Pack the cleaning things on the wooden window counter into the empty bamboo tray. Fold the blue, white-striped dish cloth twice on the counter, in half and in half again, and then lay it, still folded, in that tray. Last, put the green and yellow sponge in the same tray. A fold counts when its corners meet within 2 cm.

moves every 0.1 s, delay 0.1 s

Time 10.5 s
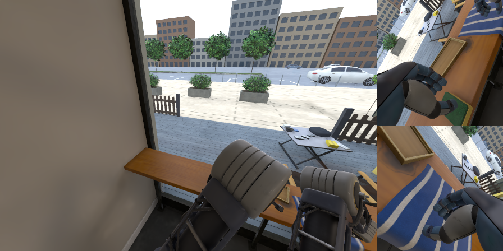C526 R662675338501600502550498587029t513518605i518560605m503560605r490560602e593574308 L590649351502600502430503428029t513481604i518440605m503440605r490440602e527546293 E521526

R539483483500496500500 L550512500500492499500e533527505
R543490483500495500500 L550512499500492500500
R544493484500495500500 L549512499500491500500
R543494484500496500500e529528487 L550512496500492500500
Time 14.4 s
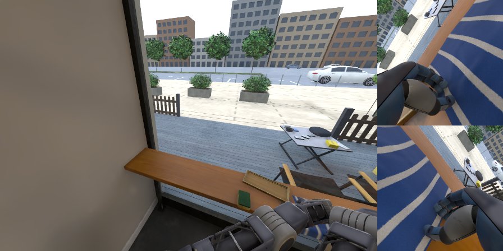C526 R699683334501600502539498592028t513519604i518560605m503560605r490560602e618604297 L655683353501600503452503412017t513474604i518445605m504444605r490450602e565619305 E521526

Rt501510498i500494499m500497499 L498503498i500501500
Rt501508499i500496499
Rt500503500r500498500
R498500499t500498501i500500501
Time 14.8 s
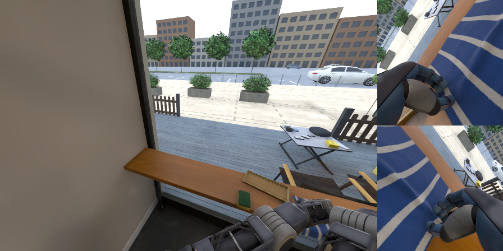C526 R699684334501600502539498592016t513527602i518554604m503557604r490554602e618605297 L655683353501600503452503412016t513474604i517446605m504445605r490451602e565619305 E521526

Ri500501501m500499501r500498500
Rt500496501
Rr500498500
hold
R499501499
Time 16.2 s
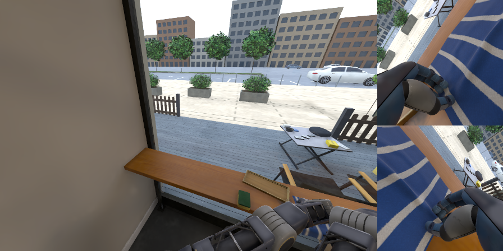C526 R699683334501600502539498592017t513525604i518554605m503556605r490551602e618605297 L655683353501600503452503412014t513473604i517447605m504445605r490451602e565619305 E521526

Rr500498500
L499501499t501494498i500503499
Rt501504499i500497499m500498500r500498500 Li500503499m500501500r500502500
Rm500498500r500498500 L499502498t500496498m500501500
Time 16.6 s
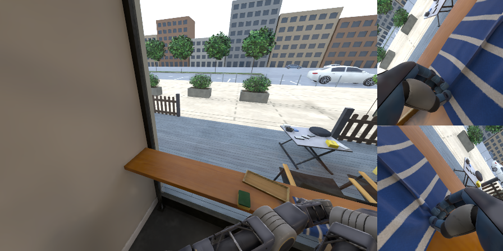C526 R699684334501600502539497592002t513535601i518548604m503551604r490549602e618605297 L655684353501600503452503412000t514464601i518453603m504450604r490452602e565620305 E521526

Rt501504499i500496499m500498500r500498500 Lm500501500
Rm500498500 L498503498t500496499i500503500
Rr500499500
R498502499t501504499i499495499m500498500r500499500 L498504498r500501500
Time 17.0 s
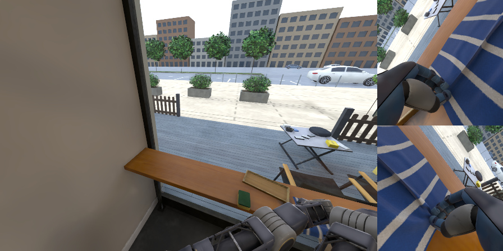C526 R699684334501600502539497592000t513536601i518548604m504549604r490547602e618605297 L655684353501600503452503412000t514464601i518453603m504451603r490453602e565620305 E521526

Rr500499500 Lt500494498i499504499m500502500
Rt501505499m500498500r500498500 Lr500501500
Rt501506498i500494498 Lr500501500
Rm500498500r500498500 Li500505499r500501500
R499501498
Rt501506498 Lt501493498m500501500r500501500
hold
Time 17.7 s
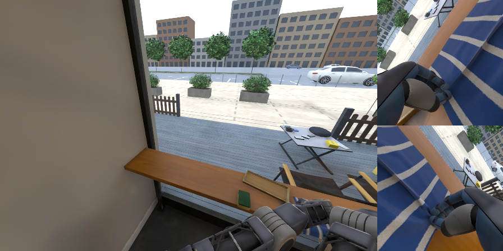C526 R699684334501600503539497592000t513536602i518547604m504547604r490544602e618605297 L656684353502600503452503412000t513465602i517454604m504453603r490455602e565620305 E521526

L498505498m500501500r500501500
R498502499i499494498m500498499 Li500505498m500501500
Lt500492497r500501500
hold
R499502498
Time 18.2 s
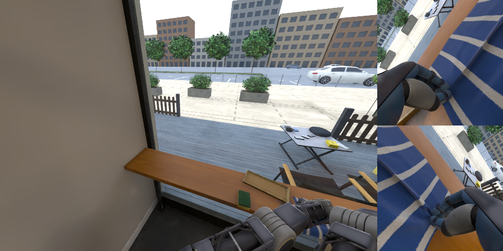C526 R699684334501600503539497592000t512536602i517547604m503547604r490544602e618605297 L656684353502600503452503412000t514464602i517454604m504454604r490457602e565621305 E521526

hold
R499501498 L498503498
R499495498 L497497498
R499487497i500493498 L497490497
R499482497r500499500 L497484497m500501500
R499482498t501507497 L497483497
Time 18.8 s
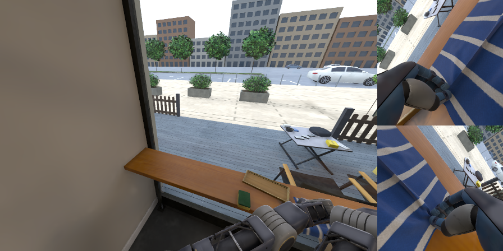C526 R699682334501600502539498592000t513536602i517547604m503546604r490544602e617603296 L655682353501600503452503412000t514464602i518453604m504454604r490457602e564618305 E521526

R498489498m500498500 L497488499
Li499506498
hold
Rm500498499 L499499499
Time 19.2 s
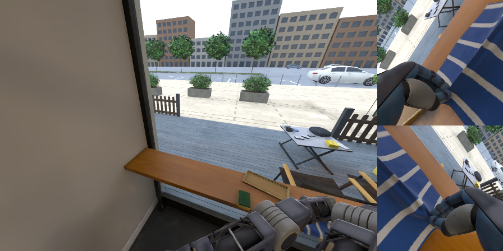C526 R699677333501600502539498592000t513537602i517546605m503546604r490543602e617600296 L655678352501600502452503412000t513464602i517453604m504454604r490457602e564612305 E521526

Ri500493498r500499500
Li500507498m500501500r500501500
hold
Rt501507497 Lt501492497
L498499499m500501499
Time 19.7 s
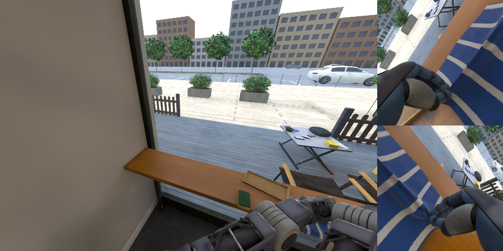C526 R699677333501600502539498592000t513537602i518545605m503545604r490542602e617600296 L655678352501600502452503412000t513464602i517454605m504455604r490457602e564613305 E521526

Rt501507498 L497498499
hold
Rm500498499 Lm500501500
Rt501507497i499493497m500497499r500499500
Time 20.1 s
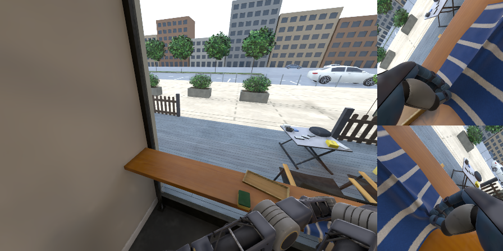C526 R699677333501600502539498592000t513538602i518546605m503545604r490542602e617600296 L654677352501600502452503412000t513464602i517454605m504455604r490458602e564611305 E521526

hold
R499498500
R499491500503500499500 L499491500503500498500t501491497
R499478501509500496500 L500478500509500496500
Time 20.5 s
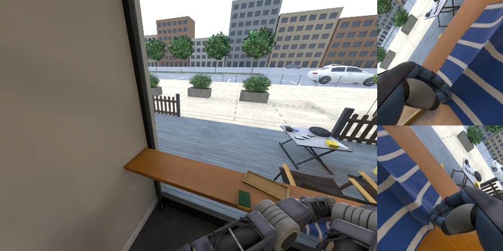C526 R699677333501600502539498592000t513539602i518545605m503543604r490541602e617600296 L654677352501600502452503412000t513464603i517454605m503455604r490458602e564611305 E521526

R502470504513500494500 L501469503512499494500i500507497r500501500
R505471510513499494500 L503472507513499493500i500508497m500502499
R508475517512499495500 L506476513513499493500
R510476522511499496500 L509477518513498492500
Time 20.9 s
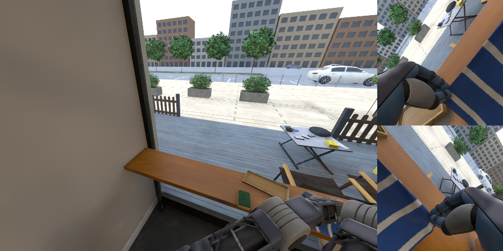C526 R701666337509598520538478590000t513539602i518546605m503543604r490541602e617592292 L656666355510597520454522414000t514463603i518453605m503455604r490458602e564601299 E521526

R512477523510498496500 L510478521512498491500
R512479524510498496500 L511478521512498491500
R511481521509499496500 L510479520512498492500
R509483518508499497500 L508483517510498493500
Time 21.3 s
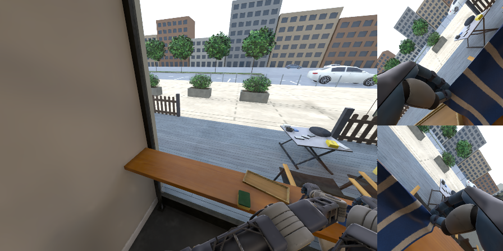C526 R706658347513594533534465587000t513539602i518546605m503543604r490541602e619596291 L661658364520591536460541418000t513463603i518454605m503455604r490458602e565605299 E521526

R505488512505499498500 L505488512507499495500
R501494505 L501494506
R499497501501500499500 L499497501
hold
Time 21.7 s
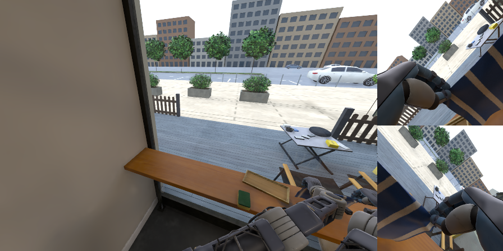C526 R709653353515591540532457585000t513539602i518546605m503543604r490541602e621600290 L664653370525586545465552422000t513463603i518454605m503455604r490458602e565612300 E521526

hold
hold
hold
hold
